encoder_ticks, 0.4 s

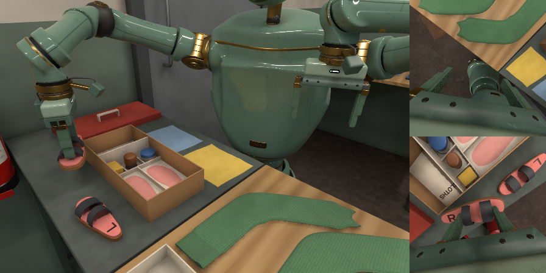R joints -40 130 50 85 141 -95 -75, 582 -372 112, 0 0 -100, 78 63 0, 63. L joints 136 46 -91 133 -97 111 -129, 370 162 183, 0 0 -100, 0 -100 0, 110. Torso joints 180. Base. Camera 954 105 414, -82 -32 -47, -36 93 0
1592,3523,2615,3012,3651,963,1191,63,3594,2575,1009,3559,941,3309,576,110,180,0,0,2048

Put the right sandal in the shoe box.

1633,3539,2575,3059,3662,992,1406,57,3594,2575,1010,3559,942,3309,577,110,180,0,0,2048
